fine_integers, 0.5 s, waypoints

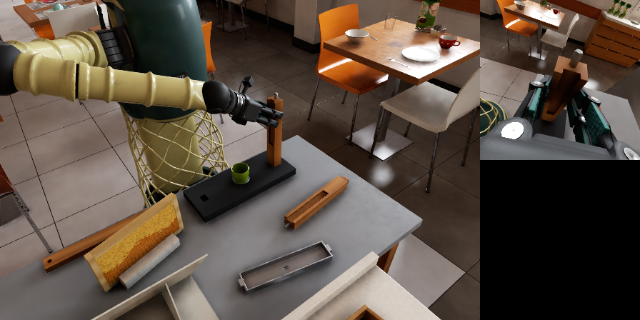R 604 128 229, -5 82 -57, 100 6 0, 40. Base. Camera 1356 -397 810, -68 37 -64, 51 86 -5
60432,12832,22891,-15826,-16894,-8271,3955,0,0,0

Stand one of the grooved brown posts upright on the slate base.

60418,12801,22896,-15812,-16865,-8281,6300,24,0,0
